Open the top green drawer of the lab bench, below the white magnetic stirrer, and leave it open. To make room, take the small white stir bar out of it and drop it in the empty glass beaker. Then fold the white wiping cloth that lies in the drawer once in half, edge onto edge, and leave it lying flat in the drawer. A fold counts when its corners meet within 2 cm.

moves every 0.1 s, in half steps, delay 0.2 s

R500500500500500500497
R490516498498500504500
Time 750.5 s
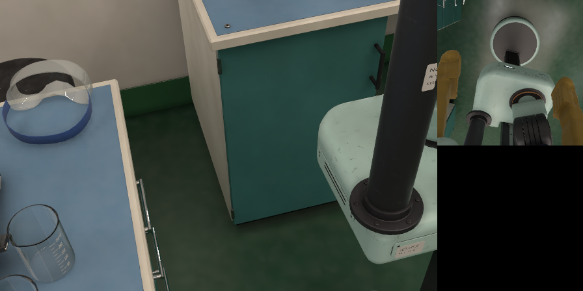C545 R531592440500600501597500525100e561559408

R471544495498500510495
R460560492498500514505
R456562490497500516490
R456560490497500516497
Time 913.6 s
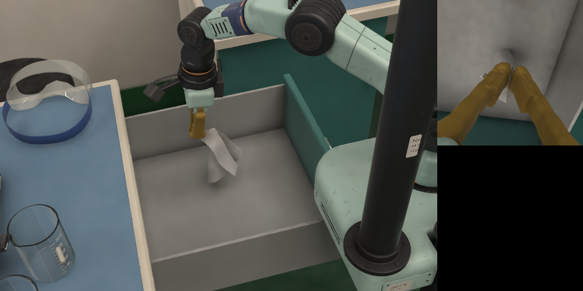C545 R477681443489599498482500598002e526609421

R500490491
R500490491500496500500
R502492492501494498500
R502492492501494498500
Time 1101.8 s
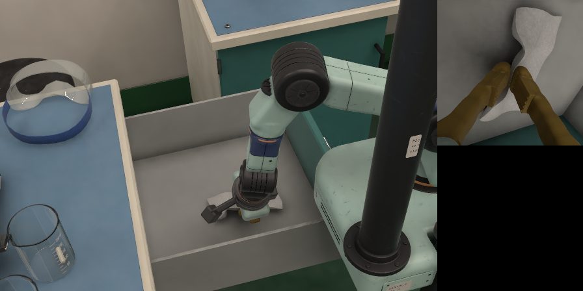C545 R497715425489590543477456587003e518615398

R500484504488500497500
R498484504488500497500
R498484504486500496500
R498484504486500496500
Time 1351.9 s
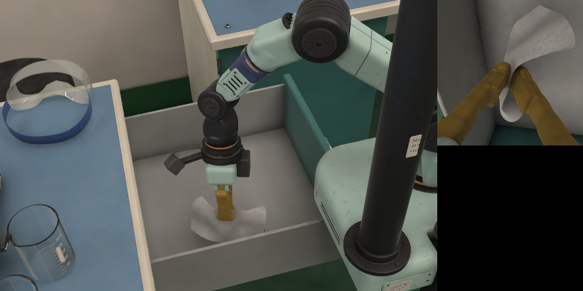C545 R489695404497598479508521597002e526602408

hold
hold
hold
hold
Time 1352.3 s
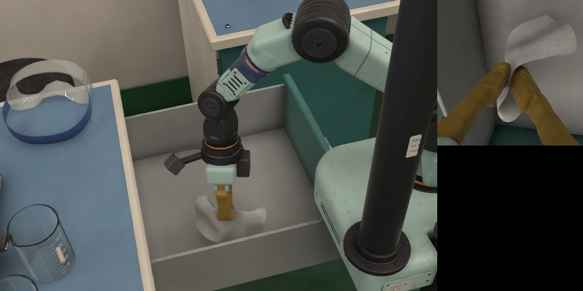C545 R489695404497598479508521597002e526602408

hold
hold
hold
hold
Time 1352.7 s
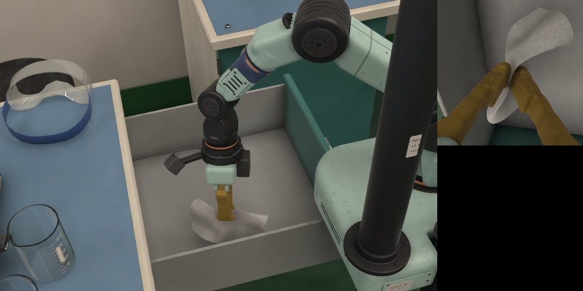C545 R489695404497598479508521597002e526602408

hold
hold
hold
hold
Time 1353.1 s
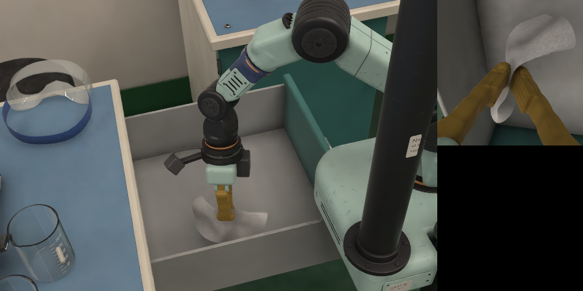C545 R489695404497598479508521597002e526602408

hold
hold
hold
R500500500504498500500
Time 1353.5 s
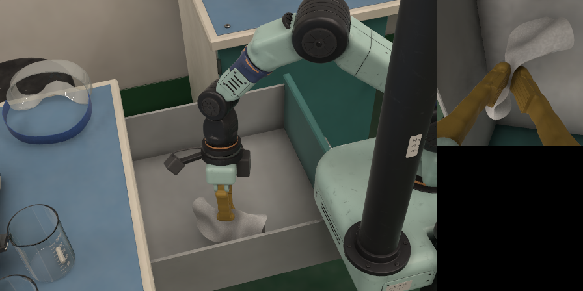C545 R489695404497598479508521597002e526602408

R498500499509498500500
R500500500512500499500
R499502502512502499500
R499502502512500499500
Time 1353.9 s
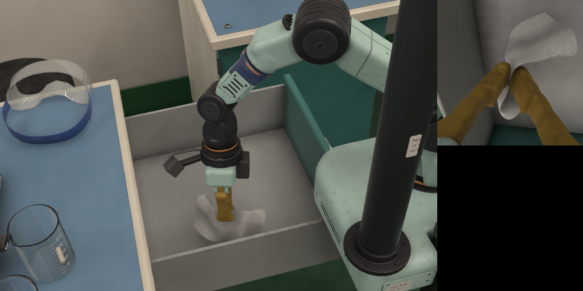C545 R489695404497598483507517598002e526602407

R499502502512500499500
R501500503512500499500
R502500501512500499500
R502502501512500499500
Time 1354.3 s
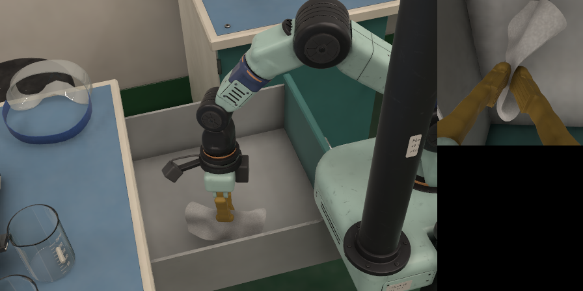C545 R489695404498600491508509599002e526602404

R500502500510500498500
R499502502510500498500
R499500502511500501500
hold
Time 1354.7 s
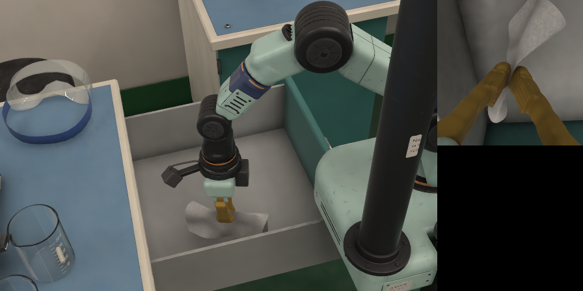C545 R489696404499600499508501600002e526602402

hold
hold
hold
hold
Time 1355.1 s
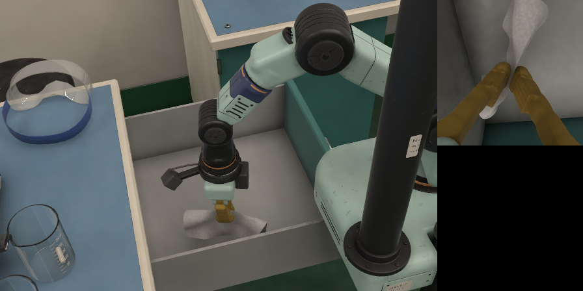C545 R489696404499600503508497600002e526602400

hold
hold
hold
hold
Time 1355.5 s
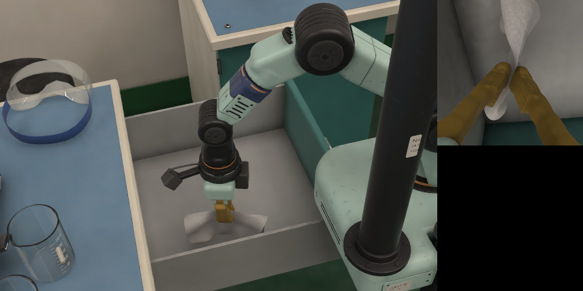C545 R489696405499600503508497600002e526602400

hold
hold
hold
hold
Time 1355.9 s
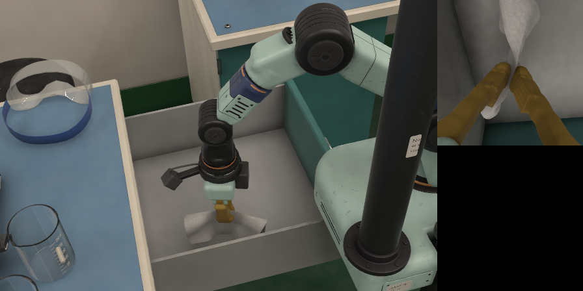C545 R489696405499600503508497600002e526602400

hold
R503504504
R503508508498500499500
R504510511
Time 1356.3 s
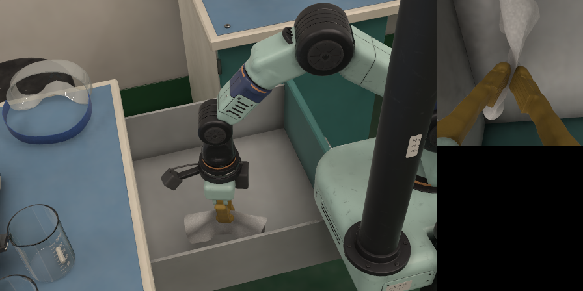C545 R489696405499600503508497600002e526602400

R504508511498500499500
R502510514498500499500
R501512521
R500512522
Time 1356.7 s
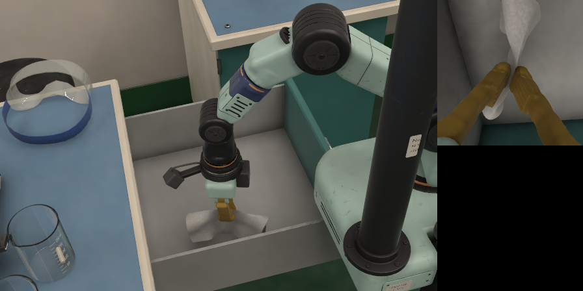C545 R489698407500600502508498600002e525603402

R500510522
R502510523499500502500
R503508521497500501500
R503510521
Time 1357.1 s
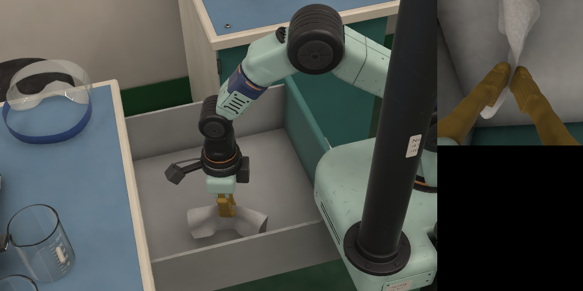C545 R489700411500600501508499600002e524605404

R503512521
R505512522500500500500
R505510522497500501500
R503510521
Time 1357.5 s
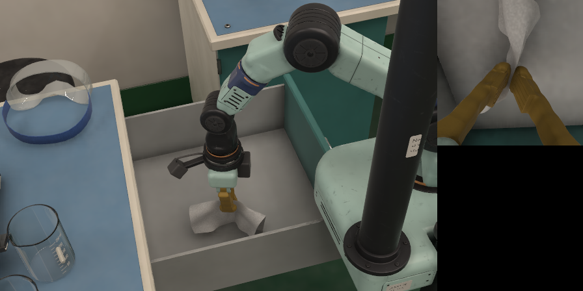C545 R490703416500600500508501600002e524606408

R503510521497500501500
R504510520497500501500
R504510520496500500500
R503510521
